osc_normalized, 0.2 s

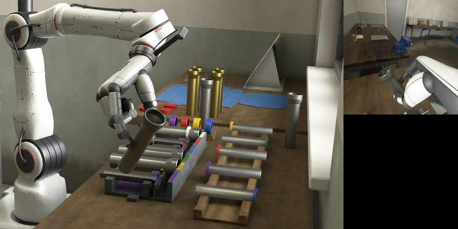R 430 -296 161, 36 -29 -89, -63 -78 0, 15, tips 21 41 176, 21 91 178, 10 64 89, -14 61 79, -31 59 72. Camera 750 -1450 495, -20 95 -23, 97 22 5

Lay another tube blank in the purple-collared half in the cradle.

[-0.025, 0.088, -0.012, 0.088, 0.137, 0.137, 1.00, 0.000, 0.000, 0.000, 0.000, 0.000, 0.000, 0.000, 0.000, 0.000, 0.000, 0.000, 0.000, 0.000, 0.000, 0.000]
